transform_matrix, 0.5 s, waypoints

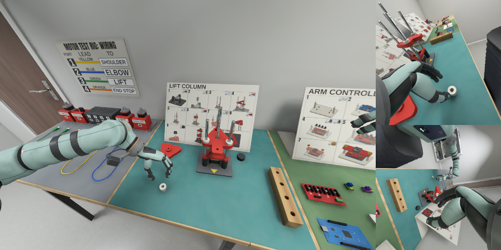R 469 -297 292, 41 12 -91, -28 96 0, 36, tips 13 15 104, 20 63 105, 5 63 105. L 400 185 69, -30 -16 -94, -47 88 0, 36, tips 12 -15 105, 20 -63 105, 5 -64 105. Base. Camera 190 20 465, 77 20 -60, 22 -97 -5
right matrix: -0.870 -0.276 0.408 0.469 -0.251 0.961 0.116 -0.297 -0.424 -0.002 -0.906 0.292; gripper: 0.036; thumb: 0.013 0.015 0.104; index: 0.020 0.063 0.105; middle: 0.005 0.063 0.105
left matrix: -0.830 -0.470 -0.302 0.400 -0.442 0.883 -0.158 0.185 0.340 0.003 -0.940 0.069; gripper: 0.036; thumb: 0.012 -0.015 0.105; index: 0.020 -0.063 0.105; middle: 0.005 -0.064 0.105
base: 0.000 0.000 0.000

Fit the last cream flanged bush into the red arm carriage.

right matrix: -0.870 -0.276 0.408 0.469 -0.251 0.961 0.115 -0.297 -0.423 -0.003 -0.906 0.292; thumb: 0.012 0.014 0.104
left matrix: -0.833 -0.462 -0.305 0.387 -0.435 0.887 -0.155 0.179 0.342 0.003 -0.940 0.025; thumb: 0.013 -0.015 0.105; index: 0.020 -0.064 0.105
